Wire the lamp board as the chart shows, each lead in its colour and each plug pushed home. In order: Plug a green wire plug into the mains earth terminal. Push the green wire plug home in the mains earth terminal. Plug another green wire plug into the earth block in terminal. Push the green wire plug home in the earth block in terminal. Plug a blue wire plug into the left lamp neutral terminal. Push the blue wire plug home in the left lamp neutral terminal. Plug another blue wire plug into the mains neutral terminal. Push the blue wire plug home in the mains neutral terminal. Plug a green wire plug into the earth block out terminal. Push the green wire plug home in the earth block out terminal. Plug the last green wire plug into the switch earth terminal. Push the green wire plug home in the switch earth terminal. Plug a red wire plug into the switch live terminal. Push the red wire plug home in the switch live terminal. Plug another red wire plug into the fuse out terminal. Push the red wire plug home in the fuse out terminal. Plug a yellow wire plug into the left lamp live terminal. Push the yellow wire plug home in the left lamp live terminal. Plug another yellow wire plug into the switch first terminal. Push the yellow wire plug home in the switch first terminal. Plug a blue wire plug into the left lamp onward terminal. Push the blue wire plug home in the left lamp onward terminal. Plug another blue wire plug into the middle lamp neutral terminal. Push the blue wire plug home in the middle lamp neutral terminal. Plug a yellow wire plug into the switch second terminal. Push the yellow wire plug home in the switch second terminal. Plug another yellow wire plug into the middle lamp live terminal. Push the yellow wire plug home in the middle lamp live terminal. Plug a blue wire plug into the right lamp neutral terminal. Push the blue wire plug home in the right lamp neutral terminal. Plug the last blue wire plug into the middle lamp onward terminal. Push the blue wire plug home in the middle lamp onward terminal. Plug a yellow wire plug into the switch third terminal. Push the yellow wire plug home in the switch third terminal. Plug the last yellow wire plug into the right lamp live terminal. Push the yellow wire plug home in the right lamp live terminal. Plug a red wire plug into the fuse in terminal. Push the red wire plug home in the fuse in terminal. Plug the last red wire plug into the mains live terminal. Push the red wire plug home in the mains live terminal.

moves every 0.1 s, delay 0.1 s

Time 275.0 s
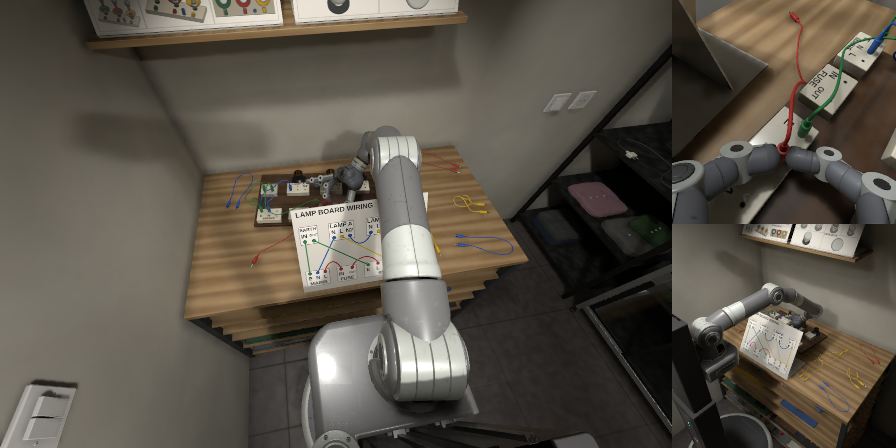C555 R495704415443568453435497576004t500484658i530628654m500512660r470626656e533603364 E491555

R501504501
hold
hold
hold
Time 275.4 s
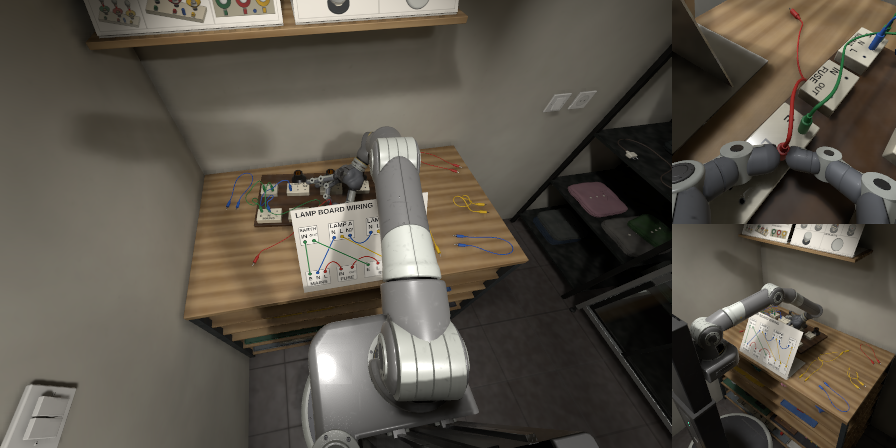C555 R495705415444568454435497576004t500484657i530628654m500512660r470626656e533604364 E491555

Rt500507496m500490495
R501502500t500502499m500496499
R501501500t500499500m500501500
Rt500498500m500502500
Rt500497500m500503500
